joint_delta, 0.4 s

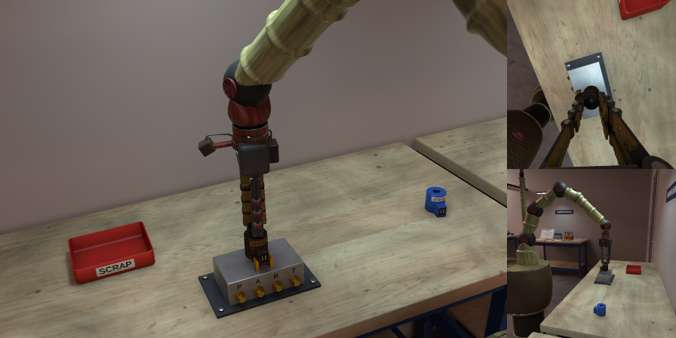R joints 1 19 23 91 0 47 123, 623 -13 151, 0 0 -100, 83 -56 0, 30. Torso joints 249. Camera -47 556 720, 68 -58 -46, -67 -74 -5

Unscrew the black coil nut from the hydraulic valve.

R501495503501503500022489
